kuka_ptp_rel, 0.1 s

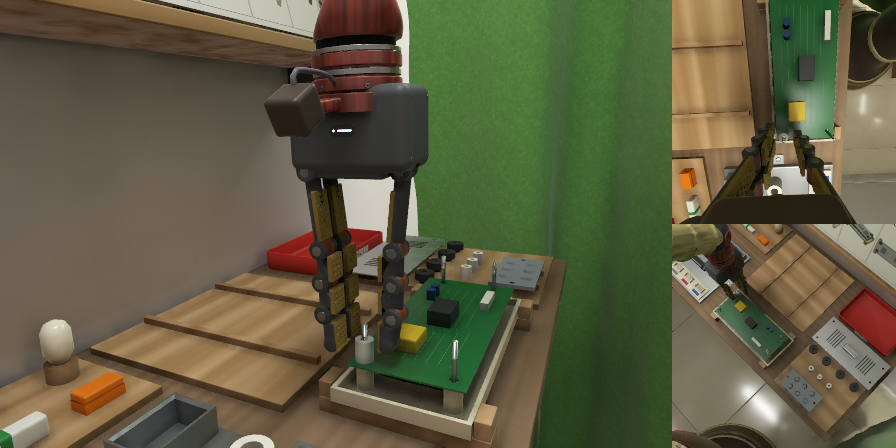R joints 9 25 33 82 0 40 119, 625 -96 895, -1 0 -100, -79 61 1, 27. Torso joints 255. Camera 705 248 1056, -16 -96 -22, -98 18 -3

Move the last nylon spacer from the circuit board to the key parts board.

PTP_REL {A1 -0.03, A2 0.13, A3 0.08, A4 -0.06, A5 0.00, A6 -0.16, A7 0.03}
